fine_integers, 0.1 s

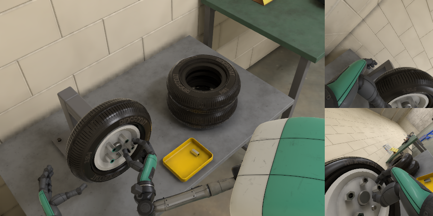R 577 -87 257, 99 -15 0, -15 -96 23, 29, tips 15 24 124, 24 69 125, 6 69 126, -10 40 66, -21 39 60. L 646 126 275, 19 -98 -1, -98 -19 1, 96, tips 15 21 118, 21 -115 119, 4 -115 120, -13 -116 117, -28 -113 96. Base. Camera 25 358 1208, 45 -50 -74, -77 -64 -4
57730,-8707,25652,20453,836,20050,2925,1494,2441,12424,2365,6862,12528,643,6869,12566,-999,4044,6602,-2117,3944,5976,64620,12614,27467,13604,-11106,13352,9600,1517,2089,11772,2080,-11477,11886,388,-11539,12022,-1274,-11566,11665,-2809,-11278,9619,0,0,0

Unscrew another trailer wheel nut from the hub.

57661,-8802,25650,22453,-5485,22889,2953,1500,2390,12437,2365,6844,12525,644,6847,12568,-1003,4046,6590,-2085,3947,5978,64622,12589,27462,13606,-11107,13353,9600,1517,2025,11790,2072,-11428,11902,397,-11450,12011,-1264,-11520,11661,-2805,-11219,9653,11,0,0
